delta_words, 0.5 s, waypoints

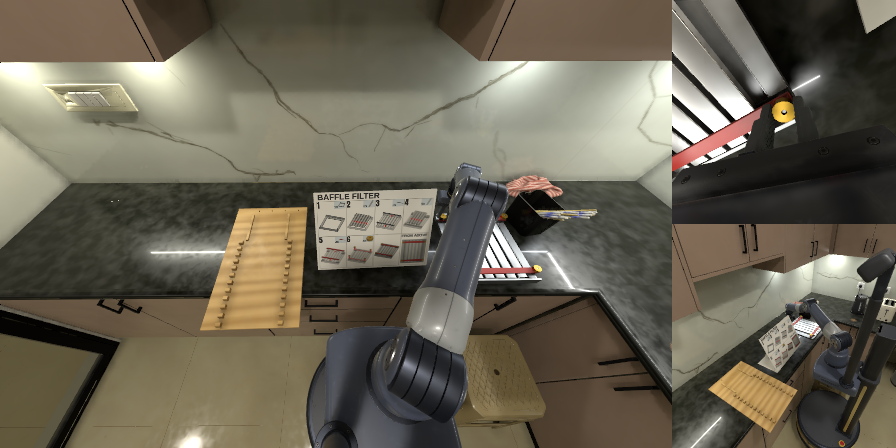R 461 731 624, 0 100 0, -97 0 23, 24. Base. Head 0 52. Camera 787, 0 78 62, 100 0 0

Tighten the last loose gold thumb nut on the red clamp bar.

R up 1 tipaway 0 open 15 B500500500 E500500
